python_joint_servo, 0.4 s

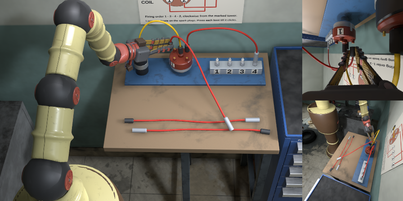R joints 17 56 4 97 -124 52 157, 729 -402 1096, 42 -82 -40, 88 47 -3, 18. Torso joints 442. Camera -588 -288 2455, 61 -1 -79, -11 -99 -7
arm.servo_j([0.295, 0.973, 0.078, 1.685, -2.156, 0.908, 2.745])
arm.gripper.move(0.018)
torso.move(0.442)

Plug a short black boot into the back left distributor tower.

arm.servo_j([0.312, 1.051, 0.114, 1.622, -2.308, 1.080, 2.881])
arm.gripper.move(0.000)
